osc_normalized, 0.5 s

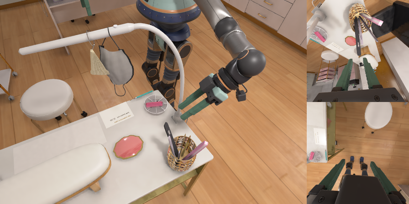R 459 17 365, 0 0 -100, 0 -100 0, 80. L 367 684 306, 63 -21 -75, 42 90 10, 32. Camera 613 932 793, -29 -53 -79, -87 49 0

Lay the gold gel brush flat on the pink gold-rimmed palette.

[0.000, 0.000, 0.000, 0.000, 0.000, 0.000, -1.00, -0.300, 0.134, -0.626, 0.073, -0.163, -0.030, 0.19]
